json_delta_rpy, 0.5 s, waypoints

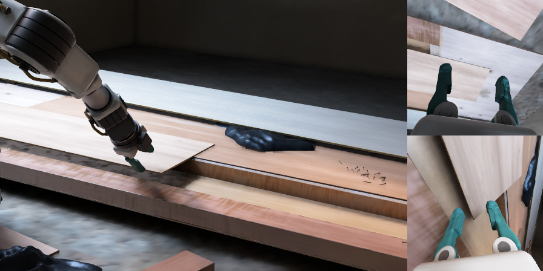R 443 -395 124, 70 -1 -71, 71 -1 70, 36. L 358 355 327, 0 0 -100, 0 100 0, 72. Camera -808 -1166 607, 86 43 -28, 46 -89 5

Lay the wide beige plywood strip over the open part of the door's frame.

{"right": {"position": {"x": 20.5, "y": 1.2, "z": -32.3}}, "left": {"position": {"x": 0.0, "y": -0.1, "z": 0.1}, "rotation": {"roll": 0.0, "pitch": 0.1, "yaw": 0.0}}}
